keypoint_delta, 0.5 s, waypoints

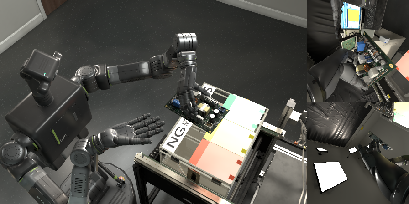R -86 762 525, 45 -89 12, 85 46 24, 29, tips 55 104 74, 27 143 97, 5 153 102, -18 145 97, -40 123 85. L 121 886 672, 59 67 -45, 62 -2 78, 96, tips 14 12 123, 22 -105 124, 5 -103 126, -12 -95 122, -28 -96 106. Camera 2221, -3 79 61, 100 4 0

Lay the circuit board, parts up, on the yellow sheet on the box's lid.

R500500500504502501497498499t500500500i500499500m500500500r500500500l500500499 L561604528493502503512504516t500468504i498518504m501516501r500500500l500500500
